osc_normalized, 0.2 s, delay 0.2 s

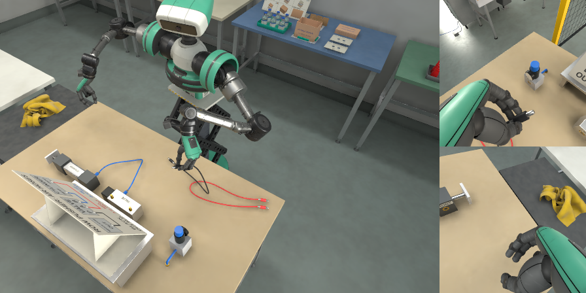R 428 -324 205, -2 43 -90, 63 -70 -34, 25, tips 15 27 124, 24 67 125, 6 67 125, -10 40 66, -22 40 59. L 436 365 289, 33 -29 -90, -16 -95 25, 7, tips 14 -36 125, 24 -58 126, 7 -58 125, -10 -43 56, -22 -42 50. Base. Camera 880 918 1184, -52 -42 -74, -66 75 4

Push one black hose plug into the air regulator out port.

[0.000, 0.000, 0.000, 0.000, 0.000, 0.000, 0.48, 0.000, 0.000, 0.000, 0.000, 0.000, 0.000, 0.000, 0.000, 0.000, 0.000, 0.000, 0.000, 0.000, 0.000, 0.000, -0.021, 0.227, -0.191, 0.073, 0.087, 0.172, 1.00, 0.006, -0.025, -0.013, -0.002, 0.008, -0.008, 0.000, 0.000, 0.000, 0.000, 0.000, 0.000, 0.000, 0.000, 0.000, 0.000, 0.000, 0.000]
